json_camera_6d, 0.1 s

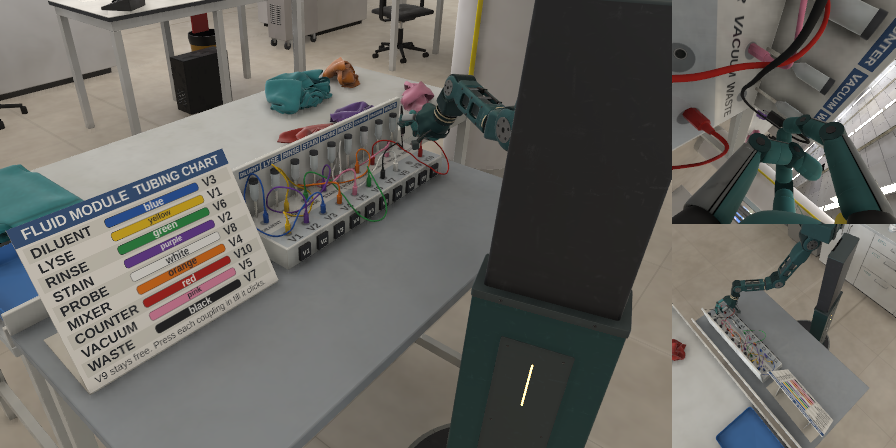R 195 -277 1552, -53 -7 85, -22 -95 -21, 14, tips 0 30 105, 7 4 149, -7 4 149. Base. Camera 1625, 0 -84 -54
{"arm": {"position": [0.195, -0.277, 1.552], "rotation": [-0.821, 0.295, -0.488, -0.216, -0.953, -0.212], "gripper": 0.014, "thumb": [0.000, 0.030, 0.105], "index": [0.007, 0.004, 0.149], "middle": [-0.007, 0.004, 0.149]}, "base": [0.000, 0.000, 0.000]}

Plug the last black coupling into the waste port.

{"arm": {"position": [0.196, -0.258, 1.570], "rotation": [-0.831, 0.287, -0.476, -0.210, -0.955, -0.208], "gripper": 0.000, "thumb": [0.000, 0.030, 0.106], "index": [-0.003, -0.001, 0.143], "middle": [0.003, -0.001, 0.142]}, "base": [0.000, 0.000, 0.000]}
